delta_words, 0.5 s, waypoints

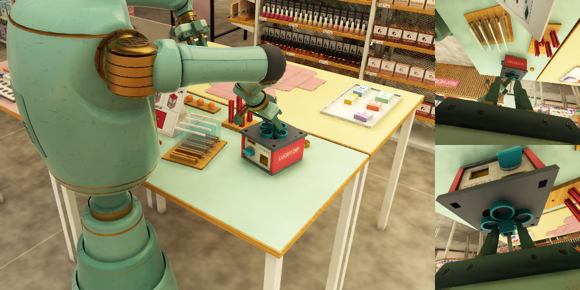R 184 692 1270, 46 80 38, -64 0 77, 37. L -51 526 1461, 39 79 -47, 77 0 64, 28. Base. Camera 831, 0 52 85, 100 0 0

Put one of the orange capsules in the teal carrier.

R left 15 up 26 near 18 tipaway 0 L right 0 tipaway 0 B500500500
